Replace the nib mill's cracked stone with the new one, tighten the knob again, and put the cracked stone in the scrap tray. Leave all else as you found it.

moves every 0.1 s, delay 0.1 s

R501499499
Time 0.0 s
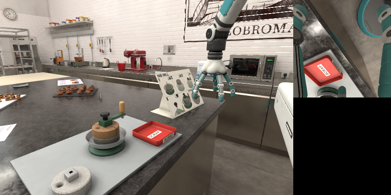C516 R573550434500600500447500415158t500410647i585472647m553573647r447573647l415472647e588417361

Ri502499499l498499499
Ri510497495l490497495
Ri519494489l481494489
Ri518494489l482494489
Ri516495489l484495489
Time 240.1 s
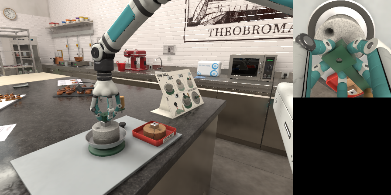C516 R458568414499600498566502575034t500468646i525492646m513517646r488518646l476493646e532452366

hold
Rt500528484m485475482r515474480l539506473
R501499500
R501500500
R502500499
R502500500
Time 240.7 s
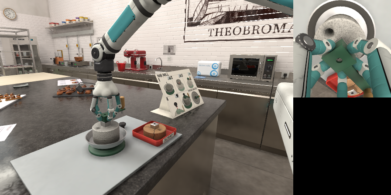C516 R458568414499600498566502575034t500468646i525492646m513517646r488518646l476493646e532452366

hold
R501500500
R501500500
hold
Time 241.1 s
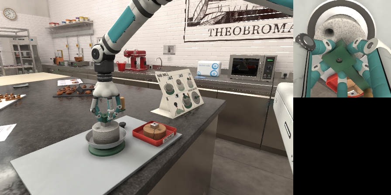C516 R458569414499600498566502575034t500468646i525492646m513517646r488518646l476493646e532452366

R502499500
R502500500
R501500500
R501500500
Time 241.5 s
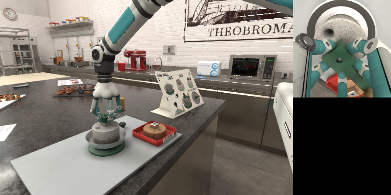C516 R458570414499600498566502575034t500468646i525492646m513517646r488518646l476493646e531453367

R501500500
R502500500
R502501500
R502501500
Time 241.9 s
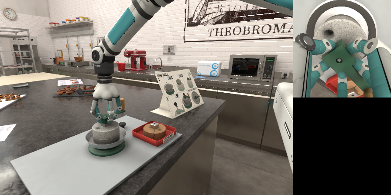C516 R458570414499600498566503575034t500468646i525492646m513517646r488518646l476493646e531453367

R502501500i462505475m486475483r514474481
R502501500
R502502500
R502502500
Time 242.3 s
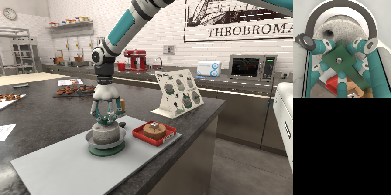C516 R458572414499600498566503575034t500468646i525492646m513517646r488517646l476493646e531454367

R501501500
R501501500
hold
R502500500
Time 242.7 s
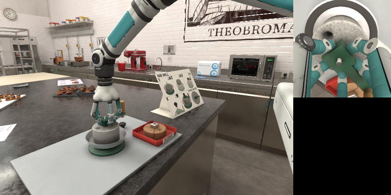C516 R458573414499600498566502575034t500468646i525492646m513517646r488517646l476493646e531455367

hold
R502500500
hold
R501500500
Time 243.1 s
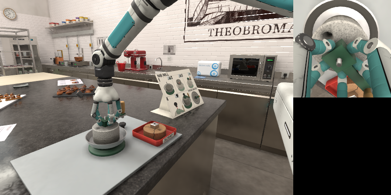C516 R458573414499600498566503575034t500468646i525492646m513517646r488517646l476492646e531455367

R501500500
R501500500t500529484m486476484l539505473
R502501500
R502502500
hold
R501498500
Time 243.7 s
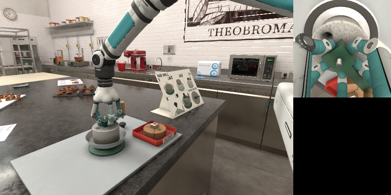C516 R458574414499600498566502575034t500468646i525492646m513517646r488517646l476492646e530455367

hold
hold
R502499500
Ri462505475r513475482
hold
